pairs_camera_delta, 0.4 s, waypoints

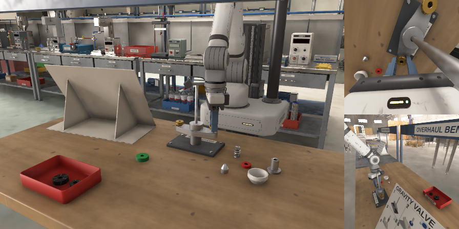R 139 39 936, 1 95 32, 3 -32 95, 27. Base. Camera 420, -1 -95 -31

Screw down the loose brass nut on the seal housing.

position x=+0 y=-1 z=+0 rotation rx=+0.5 ry=+41.5 rz=+13.7 grip=-27 | base forward=+0 left=+0 turn_left=+0.0
